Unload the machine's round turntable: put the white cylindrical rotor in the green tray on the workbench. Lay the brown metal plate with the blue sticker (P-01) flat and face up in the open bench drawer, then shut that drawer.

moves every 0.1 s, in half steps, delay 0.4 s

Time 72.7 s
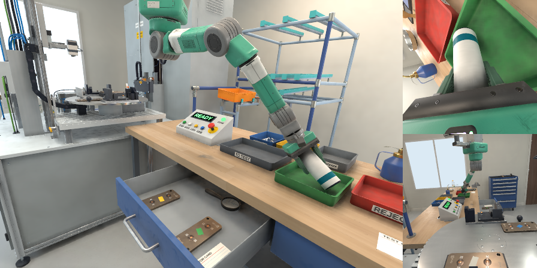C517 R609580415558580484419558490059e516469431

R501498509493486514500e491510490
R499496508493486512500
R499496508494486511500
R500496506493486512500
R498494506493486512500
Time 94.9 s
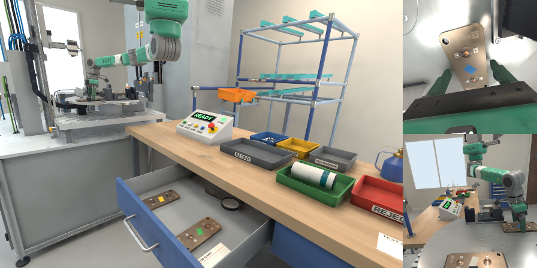C517 R310549586489599488567499426091e399478565

R500502500500500500460
R500502500500500500460
R500502500500500500460
R501502499500500500490
R501502499500500500490
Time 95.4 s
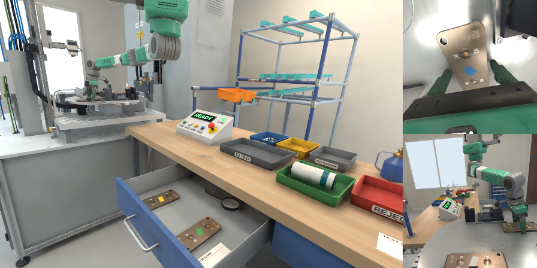C517 R310551585489599488567499426091e398479565

R501502499500500500490
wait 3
R500502500
hold
hold
R500500500
R500498500
R500496500
R500492500
R500488500
R500486503
R502486504
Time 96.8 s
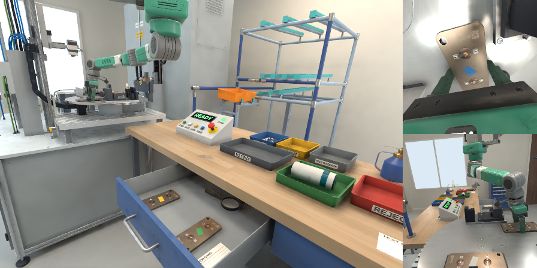C517 R310551585489599488567499426077e398479565

R502486504
R502482504
R503482505
R502484507
R502488504
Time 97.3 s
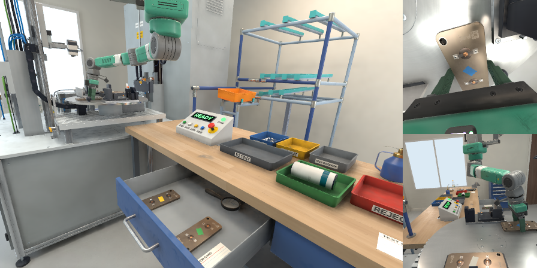C517 R311549586489599488567499426077e399478565

R499492501
hold
hold
hold
hold
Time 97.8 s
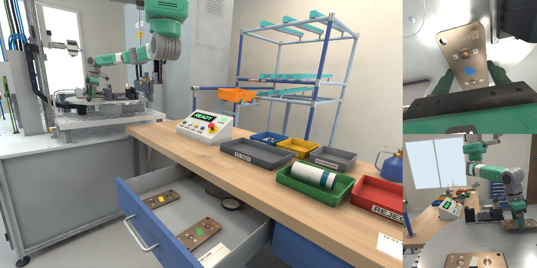C517 R311546587489599488567499426077e399476566

hold
hold
R499498499
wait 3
R503490505
R508482512
R512472519
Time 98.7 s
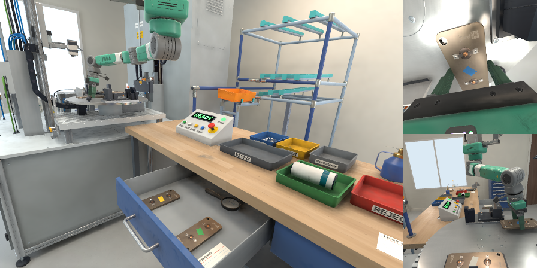C517 R311545586489599488567499426077e399476566

R515464522
R518456524
R523448526
R526446525e524466516
R527446524e524468516
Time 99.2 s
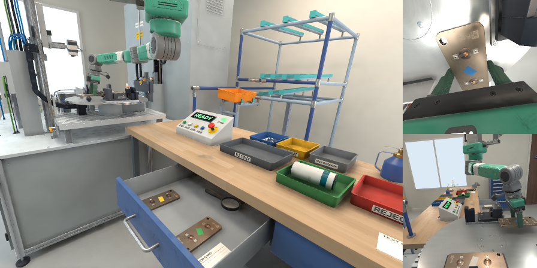C517 R313542589489599489567499426077e401475567

R528444520e526466515
R529442513e531468517
R531448501e541466518
R535450485
R537464471
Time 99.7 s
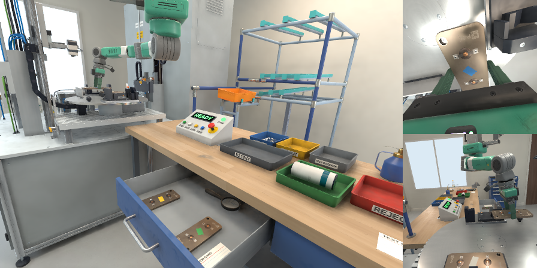C517 R319530595489599489567499426077e406468571

R537478458499498499500
R535488448497496500500
R534492444497494500500e548486516
R531496450e540486512
R524498458500496500500e527490508
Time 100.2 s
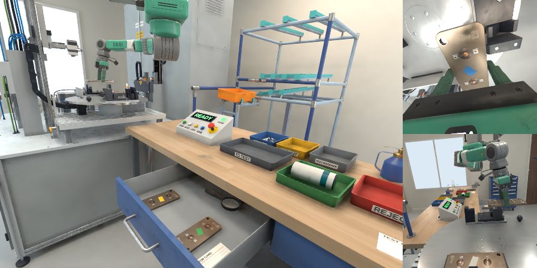C517 R328518591489599489567499426077e419460577

R518496468500496500500e519496506
R513496477e513494504
R506498490
R501498496
hold
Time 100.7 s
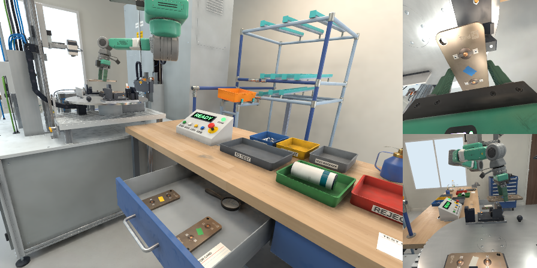C517 R335517580489599488570499428077e427457580

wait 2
R506500487500496500500
R514500469500494500500
R524502449500490500500
R530502433500486500500e523492504
R538504416497480500500e526488504
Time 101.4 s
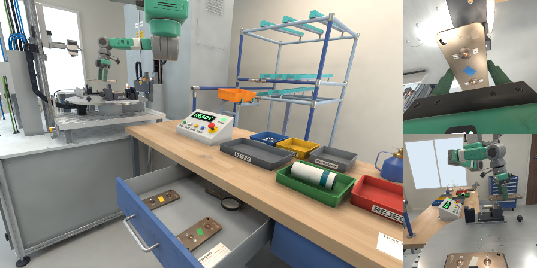C517 R336517578489599488570499429077e429456580

R543504401497476500500e524488503
R546506394499474499500e519494503
R545510390500470500500e511498502
R538514389499468499500e493502499
R529518389499464499500e477506496
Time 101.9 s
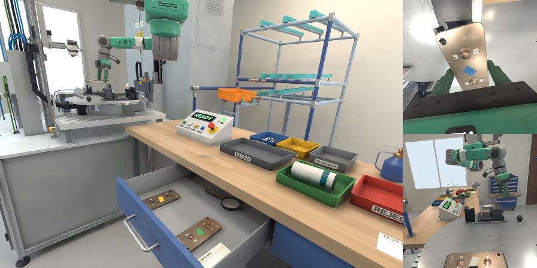C517 R343519562490599487578499438077e435454581

R516520389499462499500e457508491
R512520387500460500500e448510489
R509524390499460501500e440514484
R511526392497460500500e437518481
R514528394499460499500e431520476
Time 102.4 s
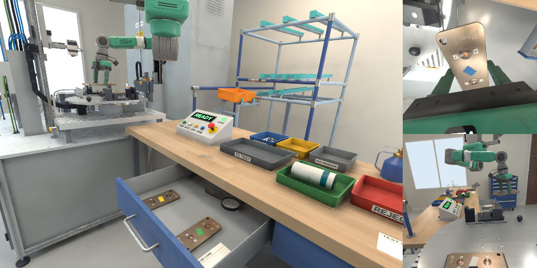C517 R353522535495599485592499461077e432455581

R515528393500458500500e429516471
R518530393499458501500e429520469
R521528393499458501500e425518460
R527530395499460499500e425520458
R530532398499460499500e423522448
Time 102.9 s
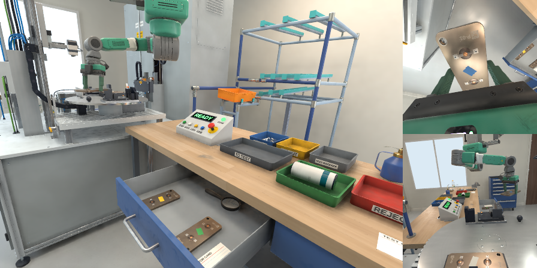C517 R355529511500599484600499492077e420458577

R531534399500460500500e426522448
R531536399500460500500e424526438
R538534400499460501500e430526435
R544534403497458500500e434526430
R550532405500458500500e435522423
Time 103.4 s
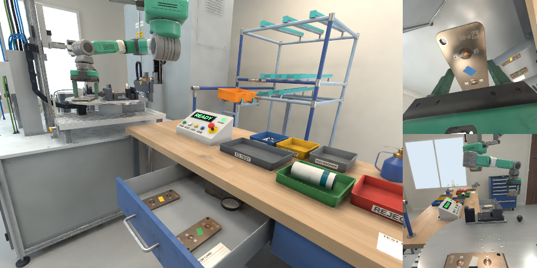C517 R361537484506599485596499528077e401463567

R551532409500460500500e439528419
R556530410500460500500
R559532413499460499500e449528409
R560532417499460499500e455524409
R565536418499458499500e460530403
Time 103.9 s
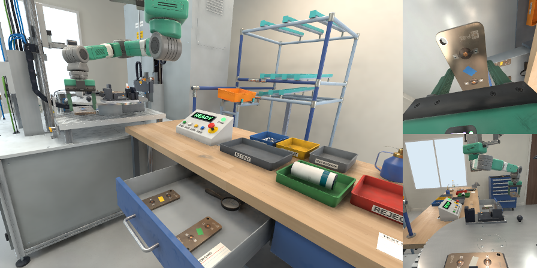C517 R371546460511599488580499560077e383469550

R572534425499460501500e468530407
R577532426499460501500e473528398
R578530433500460500500e479526401
R580530435499458499500e486526396
R586530440499458499500
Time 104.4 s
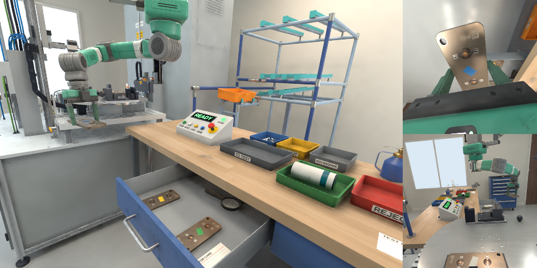C517 R385555438515599492555498584077e370476527

R589530445500460500500
R591530452500460500500
R594532455500458500500
R597534463499460499500
R600536466499460499500e524528401
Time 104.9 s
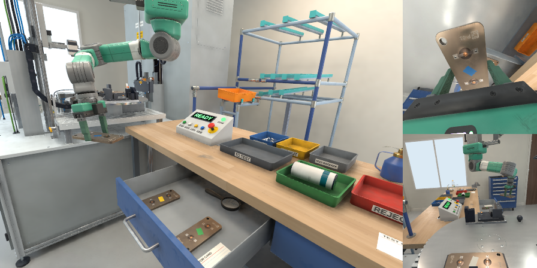C517 R407565420516599498518499598077e366485496

R605538473499460499500e531530402
R605538478500460500500e538532403
R604540486500462500500e544538411
R601544491500464500500e549536415
R600548496499466499500e554536422
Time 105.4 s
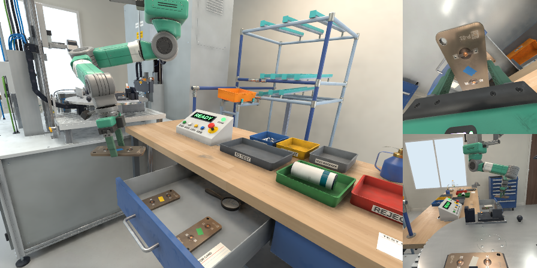C517 R428573411516599503487499599077e369492476

R602550500499468499500e558536426
R597550506500472500500
R593552510500474500500
R582564514500476500500
R569578516499480499500
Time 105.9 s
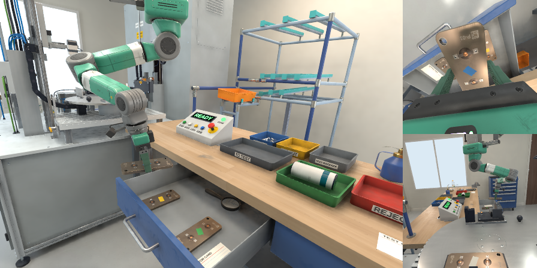C517 R456585407514599509453499588077e383502450

R545582513499486499500
R523578510e535538494
R509562505500498500500
R504544501
R501522499
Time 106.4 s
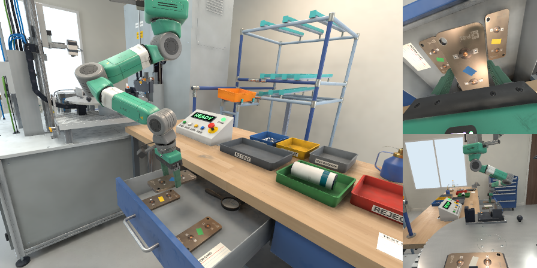C517 R476600410512599511437499577077e396512440

hold
R499498499
hold
hold
R500498500501498499500
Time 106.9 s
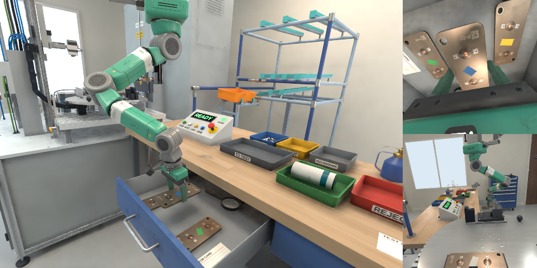C517 R479615411511599511434499575077e403519440

hold
R500502500
R501508499
R501516499
R503524500
R501530501
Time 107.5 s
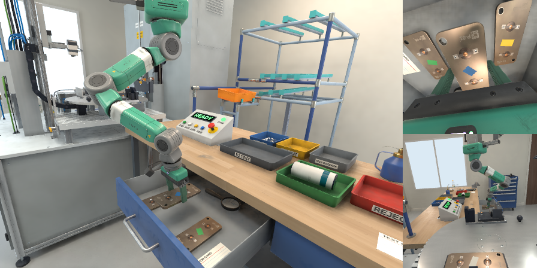C517 R479615411512599512434499575077e403519440

R504536501
R503536500
R503536500
R501536501
R501536501
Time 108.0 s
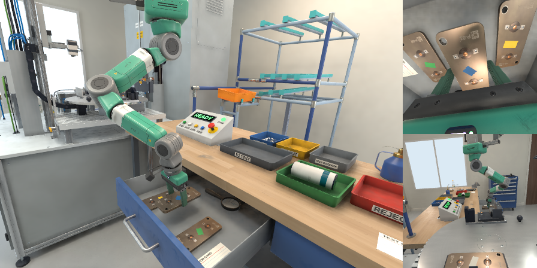C517 R480620411512599512434499575077e405522440

R501532499
R501526499
R501518499e511506497
R501514501e508504497
R501510499e507502498
